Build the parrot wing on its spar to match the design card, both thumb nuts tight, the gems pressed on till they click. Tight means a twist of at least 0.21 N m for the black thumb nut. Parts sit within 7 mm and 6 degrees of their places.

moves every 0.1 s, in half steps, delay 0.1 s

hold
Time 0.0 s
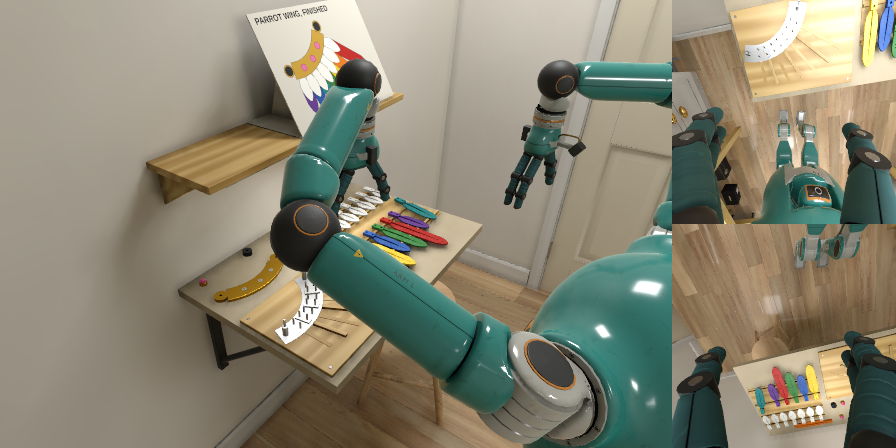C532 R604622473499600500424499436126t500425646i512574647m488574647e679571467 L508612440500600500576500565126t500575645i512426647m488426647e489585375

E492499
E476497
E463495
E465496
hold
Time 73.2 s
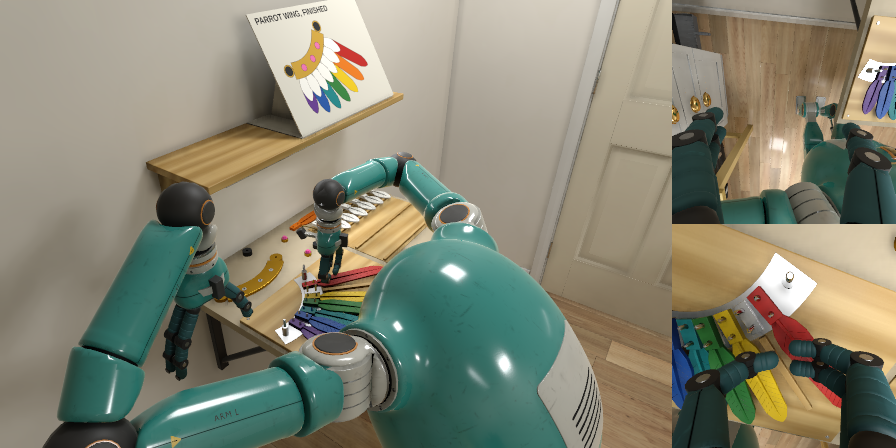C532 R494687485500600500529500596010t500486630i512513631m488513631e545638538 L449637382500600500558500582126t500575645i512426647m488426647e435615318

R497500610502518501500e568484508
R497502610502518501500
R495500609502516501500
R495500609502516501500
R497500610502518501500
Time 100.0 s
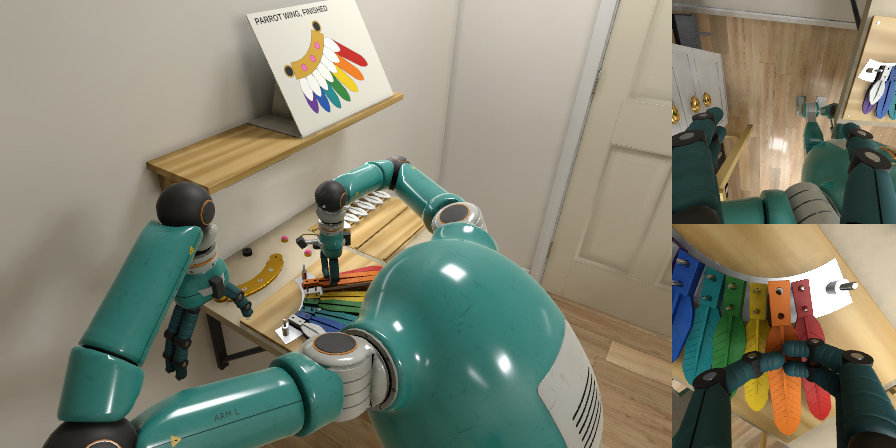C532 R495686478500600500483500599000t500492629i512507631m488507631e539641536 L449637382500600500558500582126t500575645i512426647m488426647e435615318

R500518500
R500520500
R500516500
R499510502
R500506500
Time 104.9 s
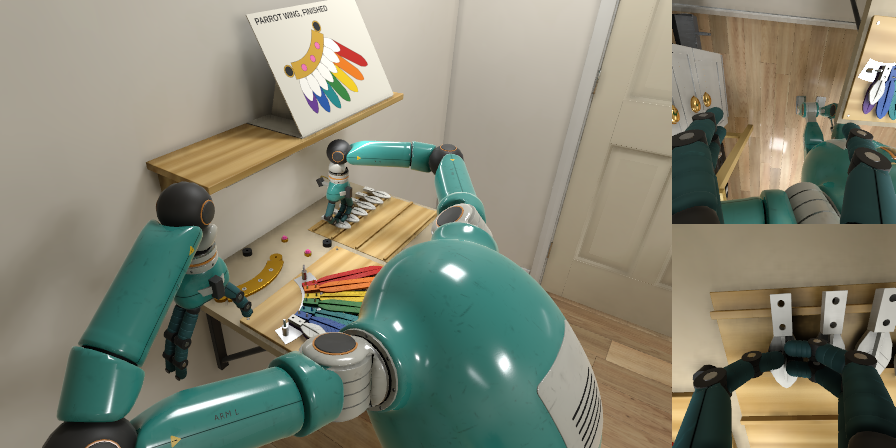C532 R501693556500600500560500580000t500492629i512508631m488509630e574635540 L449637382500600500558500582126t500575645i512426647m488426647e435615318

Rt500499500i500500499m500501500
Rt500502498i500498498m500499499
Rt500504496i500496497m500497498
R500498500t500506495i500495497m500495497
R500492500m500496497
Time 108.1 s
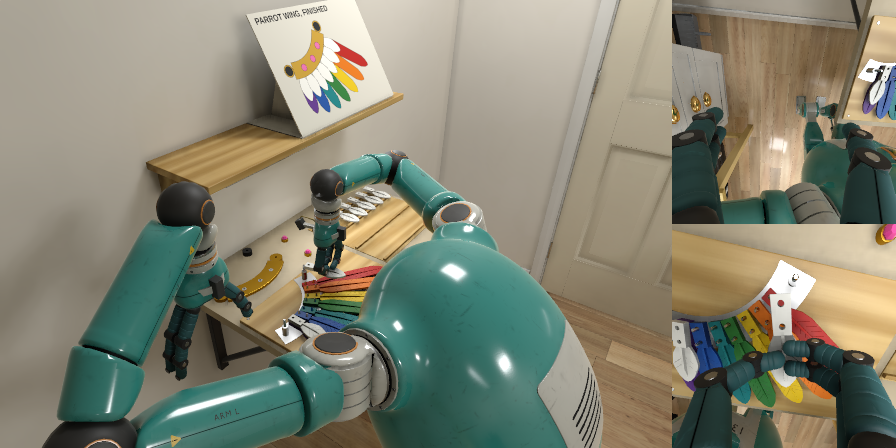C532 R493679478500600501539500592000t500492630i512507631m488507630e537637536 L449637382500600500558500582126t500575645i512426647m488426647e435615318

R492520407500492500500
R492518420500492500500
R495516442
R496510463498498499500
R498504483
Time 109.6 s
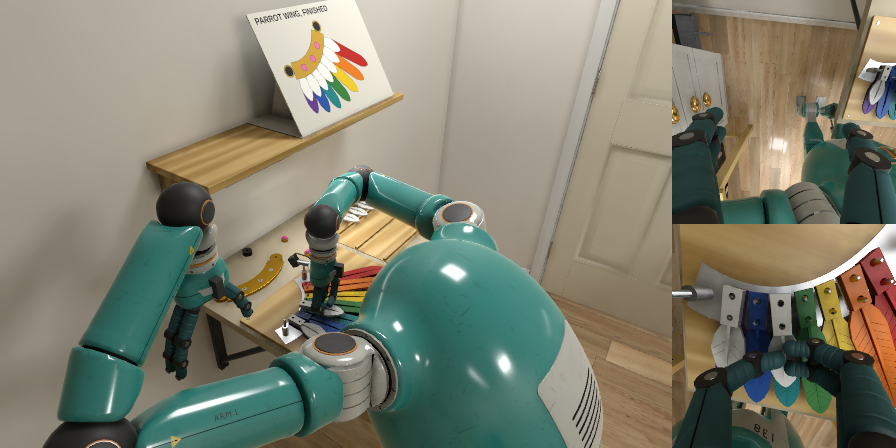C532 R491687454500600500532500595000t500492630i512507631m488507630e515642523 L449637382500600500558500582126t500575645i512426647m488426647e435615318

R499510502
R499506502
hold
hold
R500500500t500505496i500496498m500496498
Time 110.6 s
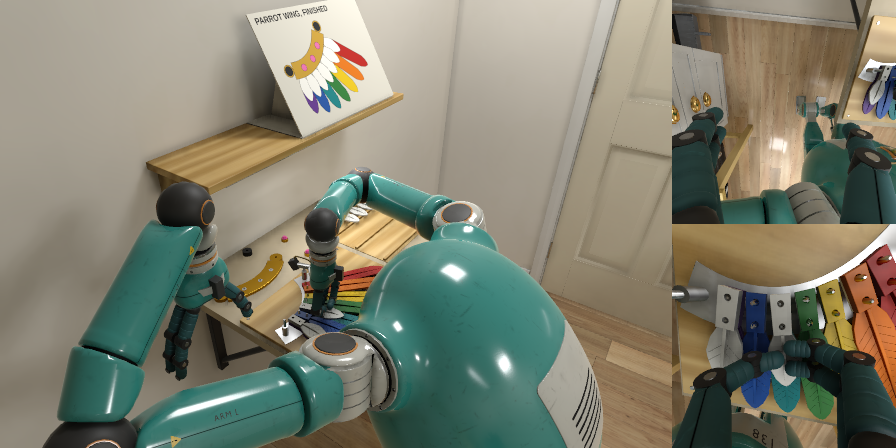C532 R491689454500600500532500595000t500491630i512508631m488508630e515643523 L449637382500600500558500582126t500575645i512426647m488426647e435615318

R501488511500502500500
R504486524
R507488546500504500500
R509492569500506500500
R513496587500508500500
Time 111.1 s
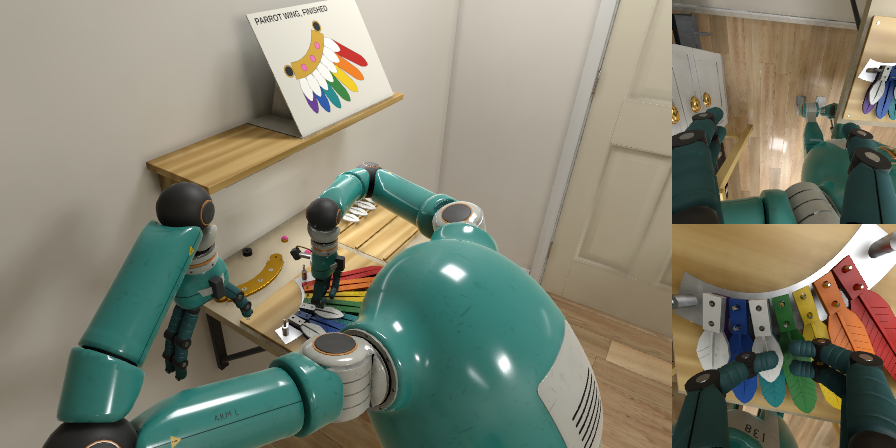C532 R492686461500600500534500594010t500486630i512513631m488513630e520641527 L449637382500600500558500582126t500575645i512426647m488426647e435615318

R514500598500508500500
R513500602500508500500e606484541
R513500605500508500500
R513502605502510501500
R515504604502510501500
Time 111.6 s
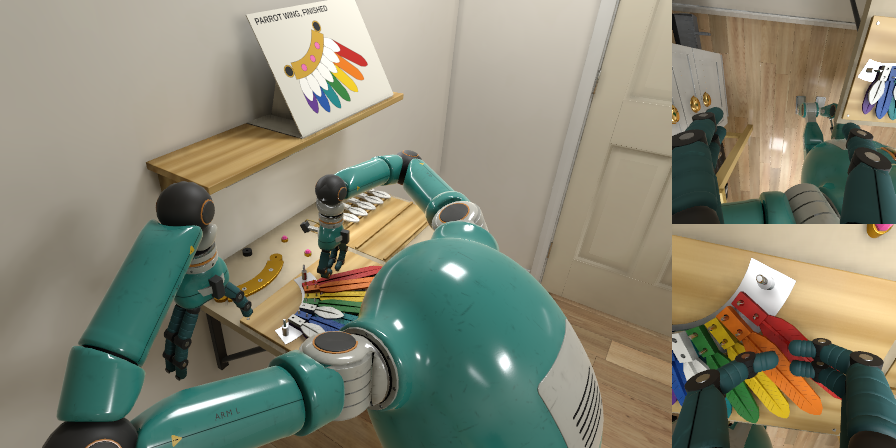C532 R495686485500600500540500591010t500486630i512513631m488513630e546638538 L449637382500600500558500582126t500575645i512426647m488426647e435614318

R513500602502508501500
R513500602502508501500
R515502604501508498500
R513502605500510500500
R513502605502510501500
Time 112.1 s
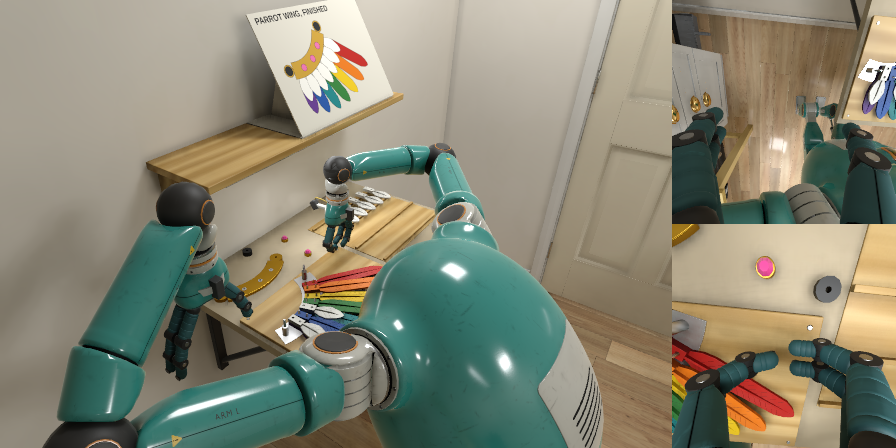C532 R499686513500600500548500588010t500486630i512513631m488513630e568634540 L449637382500600500558500582126t500575645i512426647m488426647e435614318

R515502604502508501500
R515502604503508500500
R515500604503508500500
R515500604502508501500
R514502601502510501500
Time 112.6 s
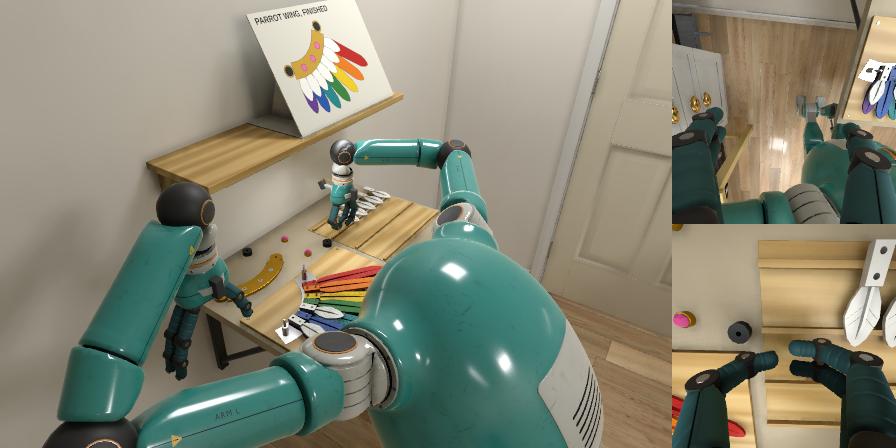C532 R504687543500600500555500583010t500486630i512513631m488513630e578632539 L449637382500600500558500582126t500575645i512426647m488426647e435614318

R513502592503508500500e498496499
R512502581503506500500
R508500557502506501500
R505500535
R502500517
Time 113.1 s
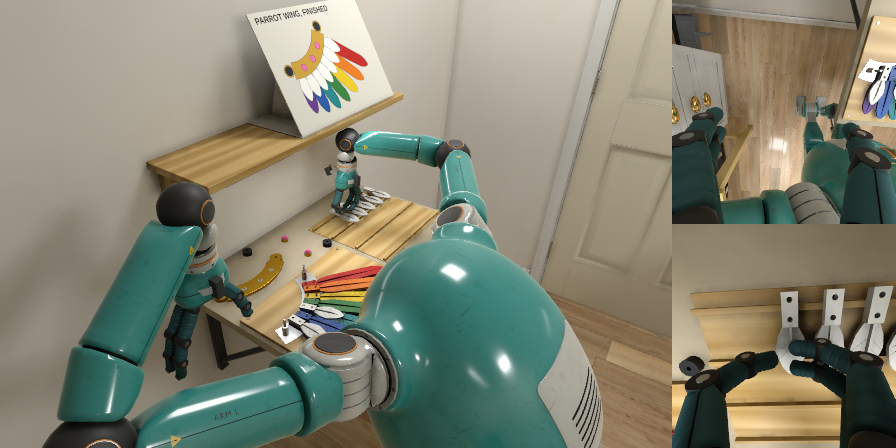C532 R507687564500600500561501579010t500486630i512513631m488513631e578632539 L449637382500600500558500582126t500575645i512426647m488426647e435615318

R501500506
hold
hold
R501508498
R503516500
R503524500
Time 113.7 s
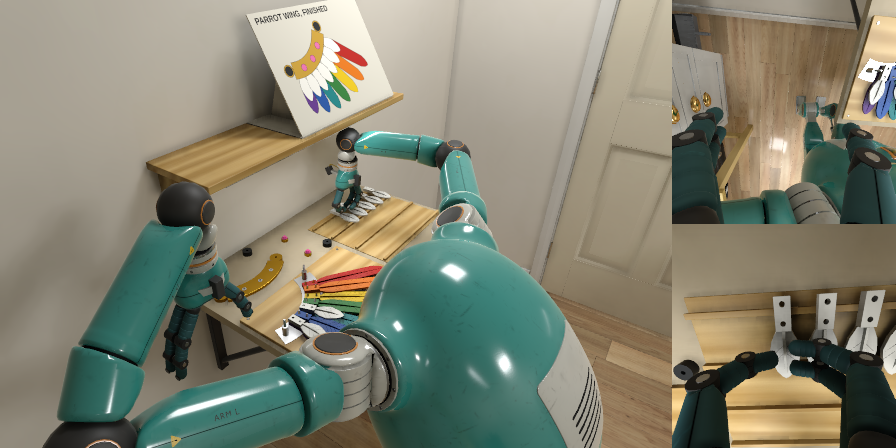C532 R507688565500600500561500579010t500486630i512513631m488513631e578632539 L449637382500600500558500582126t500575645i512426647m488426647e435615318

R503528500
R501522498
R500514500
R500508500
R500504500
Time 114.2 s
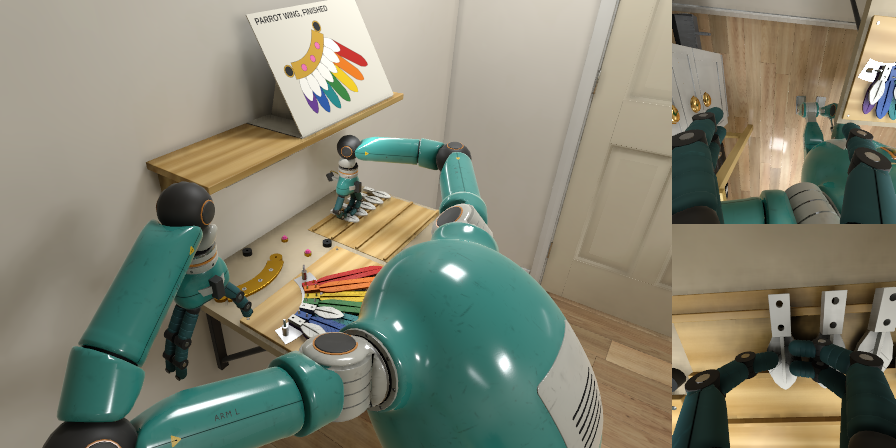C532 R508693565500600500561500579010t500486630i512513631m488513630e578633539 L449637382500600500558500582126t500575645i512426647m488426647e435615318

hold
Ri500501500
Rt500505500i500496500m500497501
R500500500i500495500m500496501
R500496500t500505500m500496501
Rt500504500i500495500m500495500
R500496500t500498500i500495500m500495500
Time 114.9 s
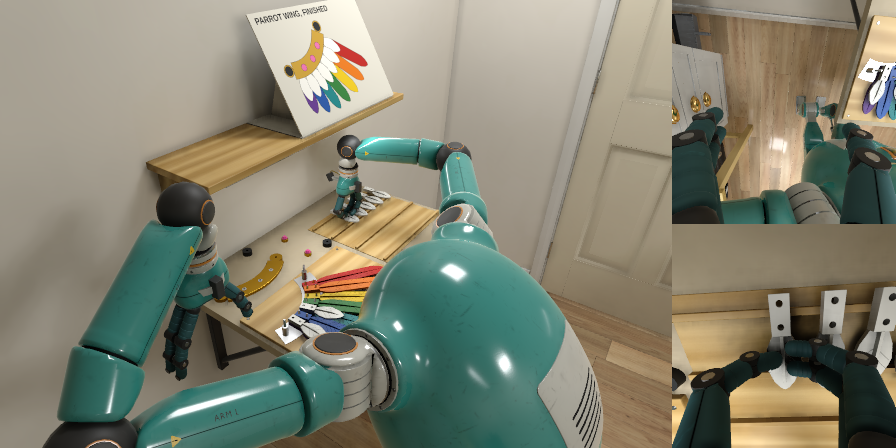C532 R508693565500600500561500580002t500490629i512509631m488509631e578633539 L449637382500600500558500582126t500575645i512426647m488426647e435615318

Rt500500499i500499499m500499499
Rt500502498i500499498m500499498
Rt500505498i500498498m500498498
hold
R500498500i500496499m500497499
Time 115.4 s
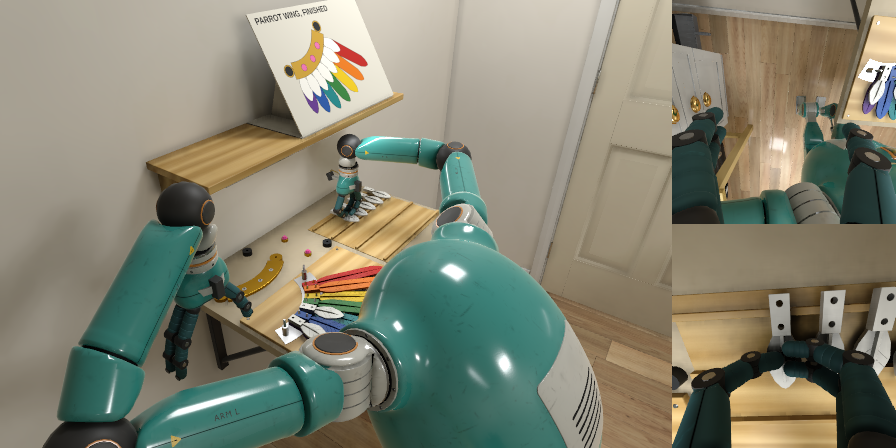C532 R508693565500600500561500579000t500491629i512507630m488507630e578633539 L449637382500600500558500582126t500575645i512426647m488426647e435615318

R500492500t500505497i500495498m500496498
R500484500m500495498
R500478500t500506496i500495497
R500480500
R500484500t500507496i500494497m500494497
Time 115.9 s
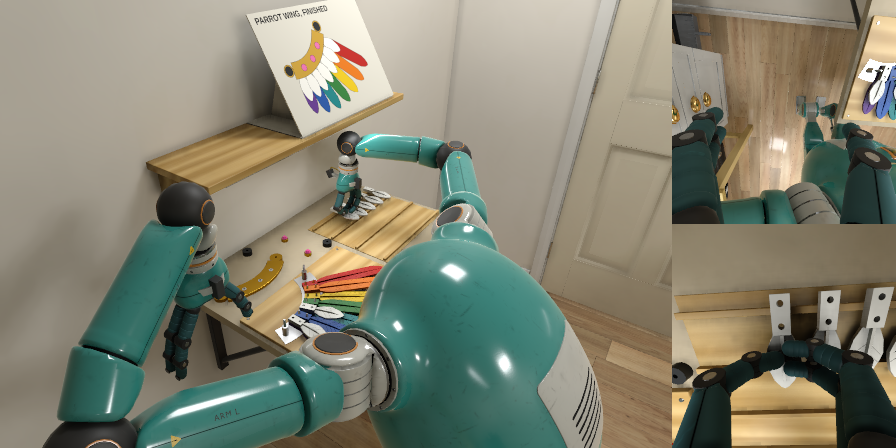C532 R508690565500600500561500579000t500491629i512506631m488506630e578632539 L449637382500600500558500582126t500575645i512426647m488426647e435615318

R500490500
hold
hold
hold
R497498488500496500500
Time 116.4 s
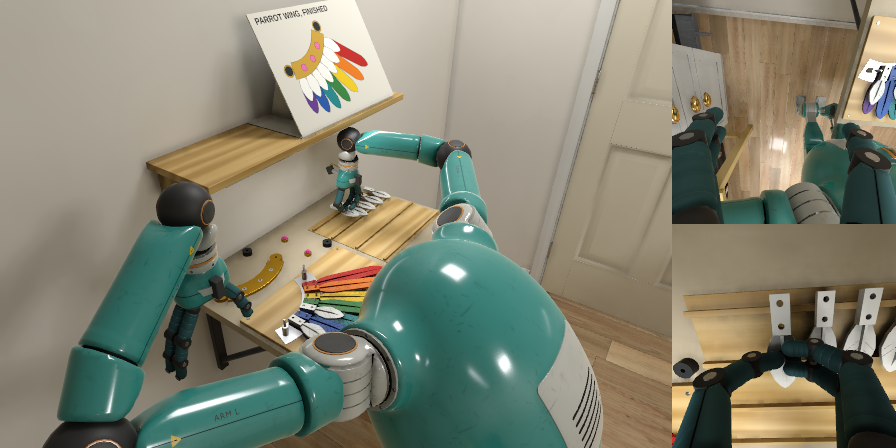C532 R508687565500600500561500579000t500491630i512506631m488506631e578632539 L449637382500600500558500582126t500575645i512426647m488426647e435615318

R497496469500494500500
R492492443500488500500
R488490419500484500500
R484488401498480499500
R484486392498480499500
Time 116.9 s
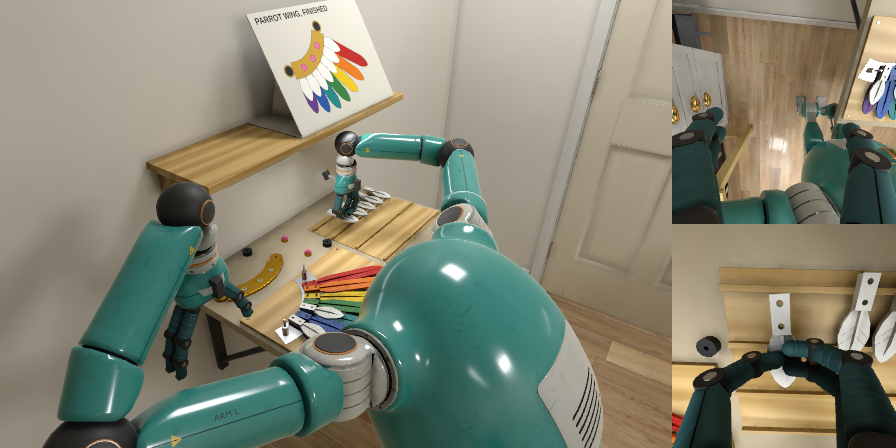C532 R506686551500600501553500585000t500491630i512506631m488506631e580631539 L449637382500600500558500582126t500575645i512426647m488426647e435615318

R483486387498478499500
R484486388498478499500e475496503
R484486388498478499500e466500504
R484486388498478499500
R484486388498478499500
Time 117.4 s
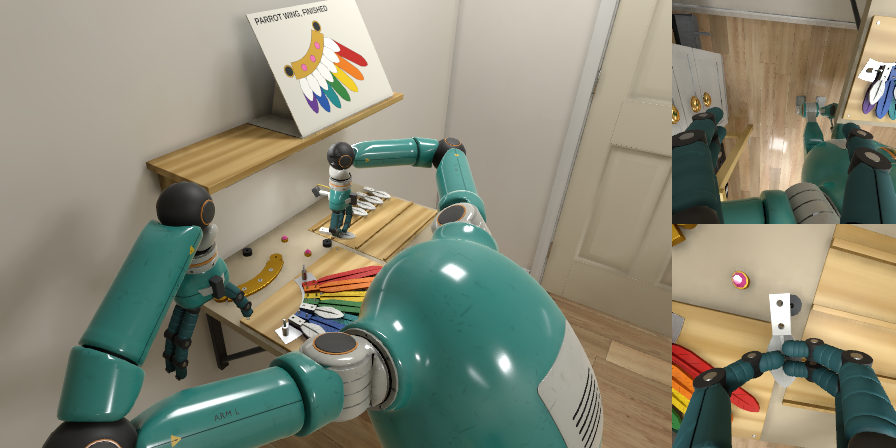C532 R501682521500600501534499594000t500491630i512506631m488506631e574630540 L449637382500600500558500582126t500575645i512426647m488426647e435615318

R483486389500478500500
R484488388498478499500
R484490388498478499500
R485498391498480499500
R485508394498480499500e402508478
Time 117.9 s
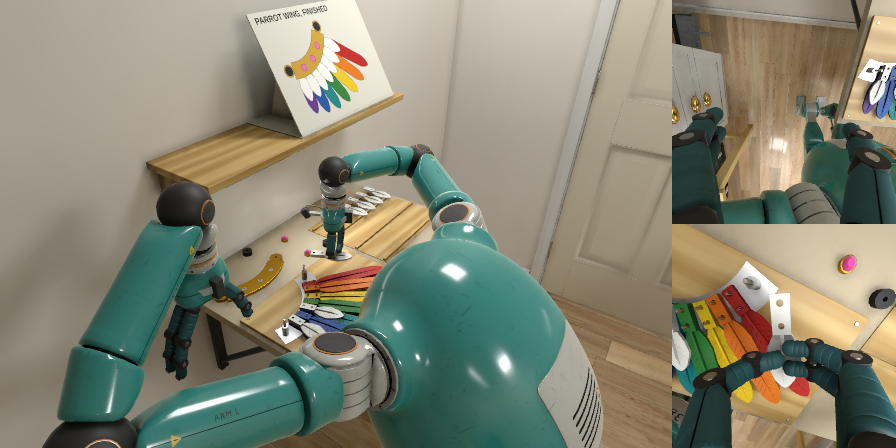C532 R497678491500600501514499599000t500491630i512506631m488506631e554634540 L449637382500600500558500582126t500575645i512426647m488426647e435615318

R485520404498480499500
R486528418499484502500
R492526443499490502500
R496516466498494499500
R498508486498496499500
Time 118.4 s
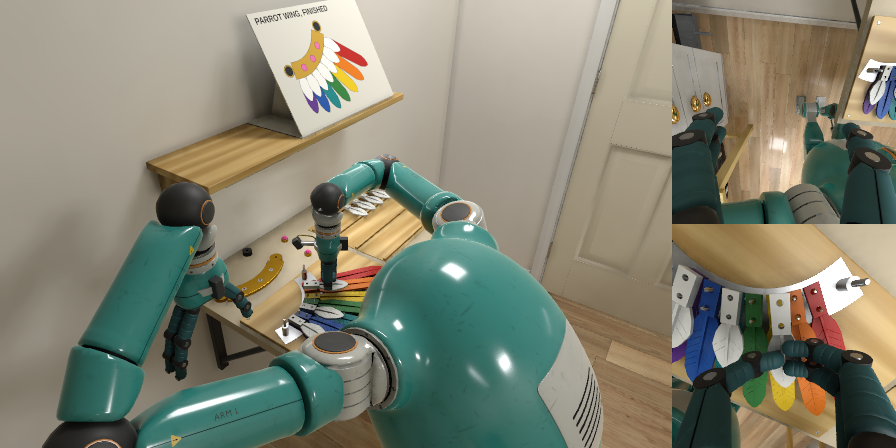C532 R493684470500600501500499600000t500491630i512506631m488506631e532639533 L449637382500600500558500582126t500575645i512426647m488426647e435614318

hold
R500500500499500502500
hold
R500500500
R500502500499500502500
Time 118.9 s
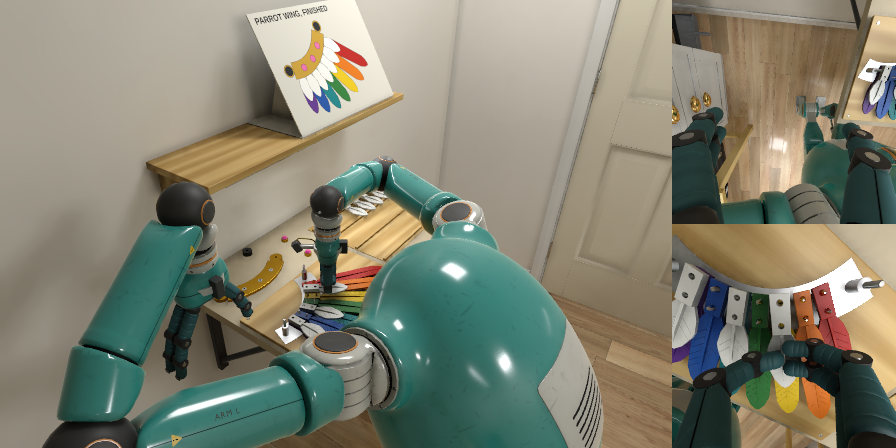C532 R493684469500600500499500600000t500491630i512506631m488506631e530640533 L449637382500600500558500582126t500575645i512426647m488426647e435614318

R502506501496500502500
R502510501495500503500
R502514501496500505500
R503516500498500503500
R500516500
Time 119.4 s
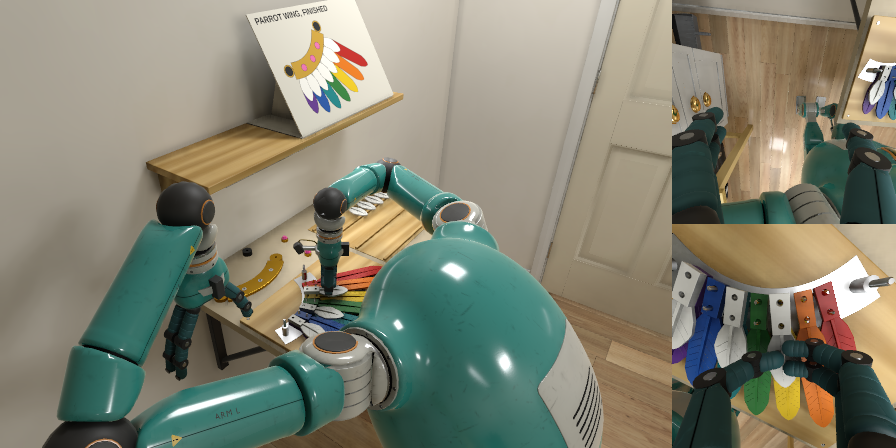C532 R493687469497600497499503600000t500491630i512506631m488506631e533641534 L449637382500600500558500582126t500575645i512426647m488426647e435614318

R500514500
R500512500
hold
R500502500
hold
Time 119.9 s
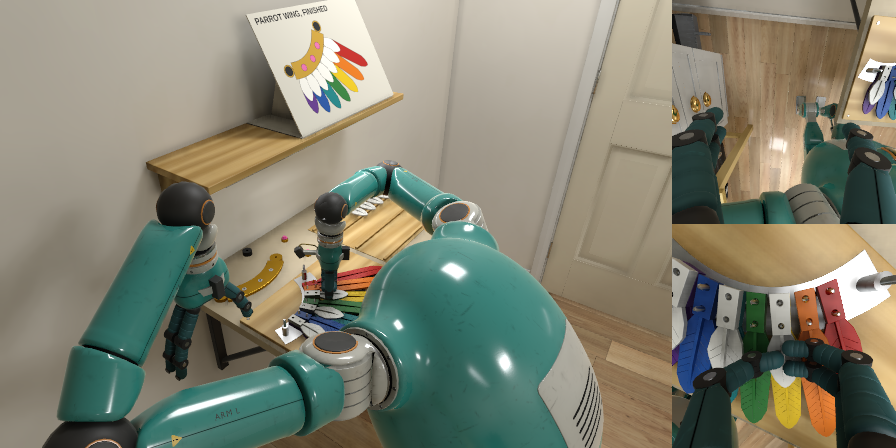C532 R494690469497600497499503600000t500491630i512506631m488506631e534644534 L449637382500600500558500582126t500575645i512426647m488426647e435614318

hold
Rt500504497i500497498m500497498
R500500500t500500499i500499500m500499500
Rt500498500i500502500m500502500
R500498500t500497500i500503500m500503500
R500496500t500496500i500506500m500505500
R500492503t500496500i500506500m500506500
R501488511500502500500
R504484527500504500500
R509486550500508500500m500501500
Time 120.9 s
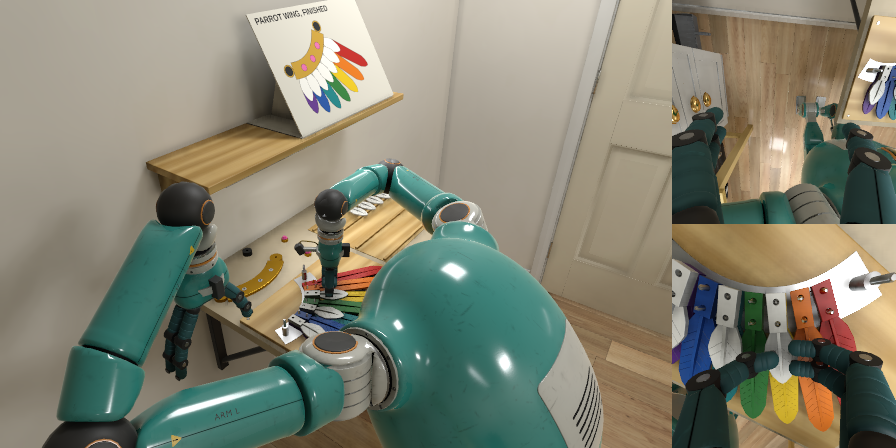C532 R494688471497600497500503600009t500486630i512513631m488513631e534642534 L449637382500600500558500582126t500575645i512426647m488426647e435614318

R514492572500512500500
R518498593500516500500
R519500605501520498500
R519500607501520498500
R519500607501518498500
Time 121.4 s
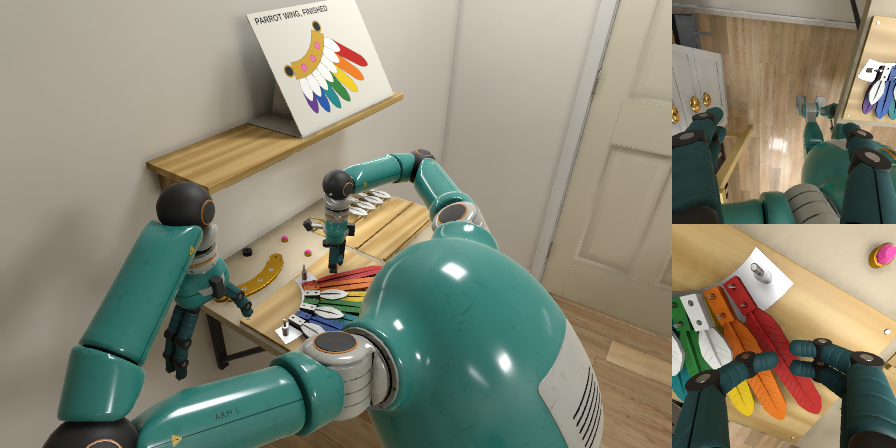C532 R498686491497600497512503599010t500486630i512513631m488513631e556638540 L449637382500600500558500582126t500575645i512426647m488426647e435614318

R519502607501518498500e582468499
R519502607503520500500
R519502607503520500500
R519502607501520498500
R521500609501520498500
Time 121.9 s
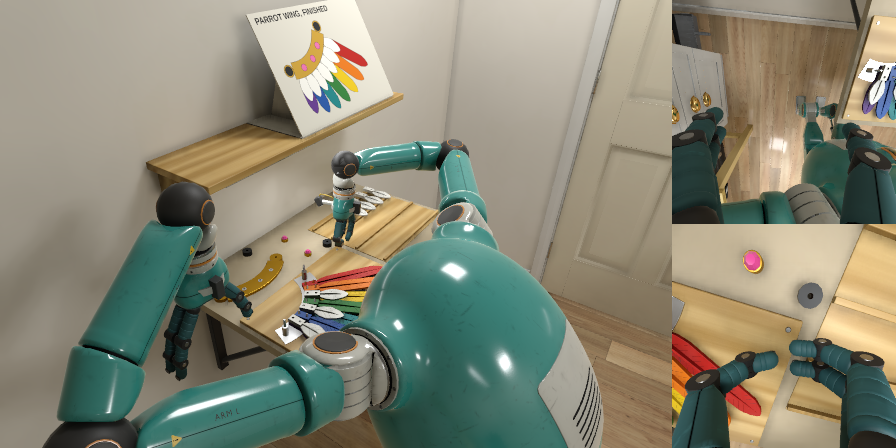C532 R504687522498600498532502595010t500486630i512513631m488513631e576631540 L449637382500600500558500582126t500575645i512426647m488426647e435614318

R521500609503520500500
R519502607503518500500
R521502606503518500500
R522502607503520500500
R521502606503520500500
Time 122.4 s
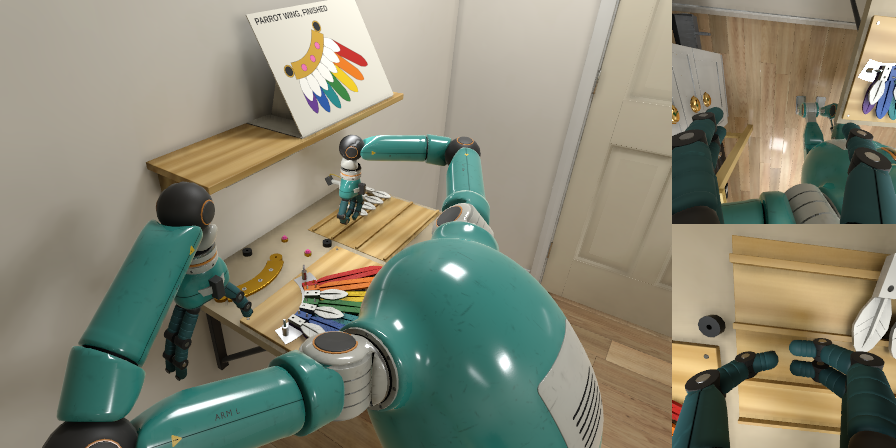C532 R510687551499600499548502588010t500486630i512513631m488513631e583629538 L449637382500600500558500582126t500575645i512426647m488426647e435614318

R518502599501518498500
R515502586501514498500
R511502563503510500500
R509500537503508500500
R503500518503504500500
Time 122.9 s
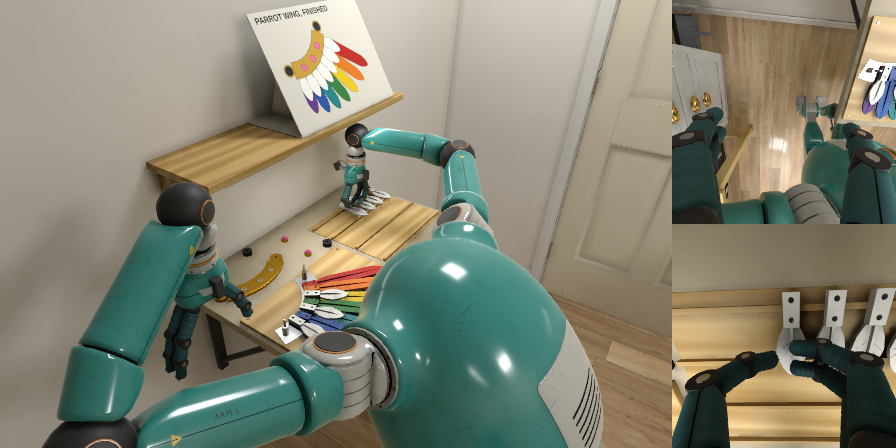C532 R514688573500600499560501580010t500486630i512513631m488513631e581632539 L449637382500600500558500582126t500575645i512426647m488426647e435614318

hold
hold
hold
R501506498
R504514498
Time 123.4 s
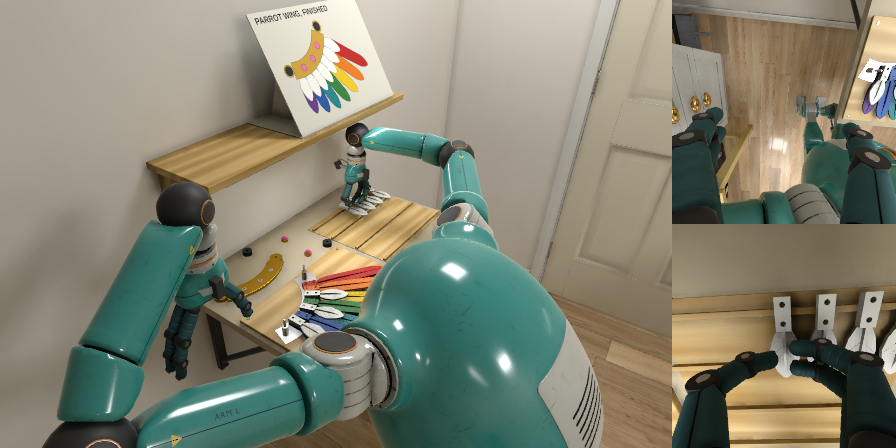C532 R514688574500600500560500580010t500486630i512513631m488513631e580632539 L449637382500600500558500582126t500575645i512426647m488426647e435614318

R504522498
R503528500
R500524500
R500514500
R500506500
